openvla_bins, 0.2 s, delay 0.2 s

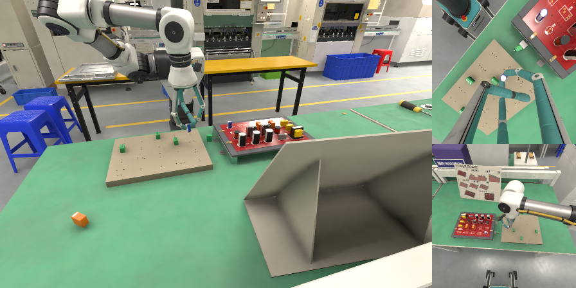R -94 -64 732, 1 78 63, 50 54 -68, 38, tips 0 53 154, 12 0 199, -12 1 200. Base. Camera 398, 0 -85 -53

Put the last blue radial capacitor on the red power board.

159 125 135 132 157 152 34 128 128 128 128 128 128 128 128 128 128 128 128
